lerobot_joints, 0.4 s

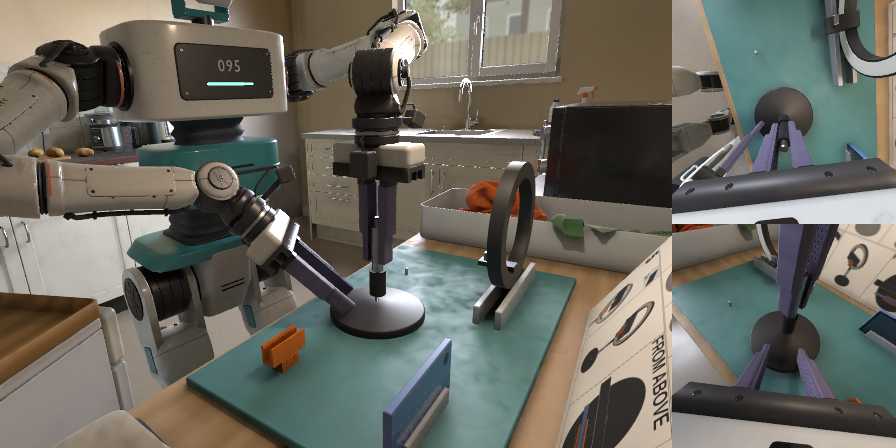R joints 60 45 -91 121 -152 47 -132, 459 -30 863, 50 50 -70, 71 -71 0, 50. L joints 102 7 -112 76 107 -74 159, 497 8 934, 0 0 -100, 100 9 0, 17. Torso joints 389. Base. Camera 874 -452 1161, -68 67 -29, 71 70 -4
{"right_j1.pos": 60.2, "right_j2.pos": 44.7, "right_j3.pos": -91.4, "right_j4.pos": 120.7, "right_j5.pos": -152.2, "right_j6.pos": 46.8, "right_j7.pos": -131.8, "right_grip.pos": 39, "left_j1.pos": 101.8, "left_j2.pos": 7.0, "left_j3.pos": -111.6, "left_j4.pos": 75.8, "left_j5.pos": 107.1, "left_j6.pos": -74.0, "left_j7.pos": 159.0, "left_grip.pos": 13, "t1.pos": 389.3, "forward.pos": 0.0, "left.pos": 0.0, "turn_left.pos": 0.0}

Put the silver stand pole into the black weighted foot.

{"right_j1.pos": 60.2, "right_j2.pos": 44.5, "right_j3.pos": -91.5, "right_j4.pos": 120.0, "right_j5.pos": -151.8, "right_j6.pos": 46.4, "right_j7.pos": -132.1, "right_grip.pos": 39, "left_j1.pos": 101.3, "left_j2.pos": 6.8, "left_j3.pos": -111.8, "left_j4.pos": 75.4, "left_j5.pos": 106.8, "left_j6.pos": -73.7, "left_j7.pos": 158.9, "left_grip.pos": 0, "t1.pos": 389.0, "forward.pos": 0.0, "left.pos": 0.0, "turn_left.pos": 0.0}
